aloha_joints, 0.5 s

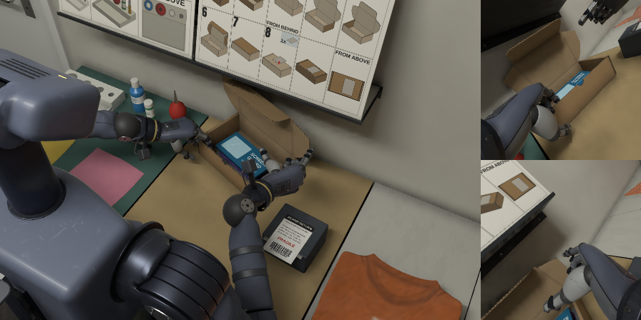R joints 6 20 -32 114 137 55 -37, 581 -144 187, 86 46 -21, 47 -88 0, 71, tips 15 -12 123, 15 105 124, 6 43 74, -10 40 66, -21 39 59. L joints 51 47 -84 92 40 -8 28, 576 111 52, 26 -34 -90, -69 59 -42, 24, tips 14 -20 124, 15 -75 126, 7 -43 75, -10 -40 66, -21 -39 60. Torso joints 748. Base. Camera -189 -482 1135, 56 34 -76, 50 -87 -2
[0.898, 0.817, -1.459, 1.597, 0.702, -0.134, 0.496, 0.25, 0.014, -0.020, 0.124, 0.015, -0.075, 0.126, 0.007, -0.043, 0.075, -0.010, -0.040, 0.066, -0.021, -0.039, 0.060, 0.113, 0.343, -0.566, 1.987, 2.388, 0.963, -0.643, 0.74, 0.015, -0.012, 0.123, 0.015, 0.105, 0.124, 0.006, 0.043, 0.074, -0.010, 0.040, 0.066, -0.021, 0.039, 0.059, 0.748, 0.000, 0.000, 0.000]

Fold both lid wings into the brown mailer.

[0.794, 0.839, -1.354, 1.675, 0.627, -0.188, 0.508, 0.25, 0.015, -0.020, 0.124, 0.015, -0.074, 0.125, 0.007, -0.043, 0.074, -0.010, -0.040, 0.066, -0.021, -0.039, 0.060, 0.113, 0.343, -0.566, 1.987, 2.388, 0.963, -0.643, 0.74, 0.015, -0.012, 0.123, 0.015, 0.104, 0.124, 0.006, 0.043, 0.074, -0.010, 0.040, 0.066, -0.021, 0.040, 0.059, 0.748, 0.000, 0.000, 0.000]
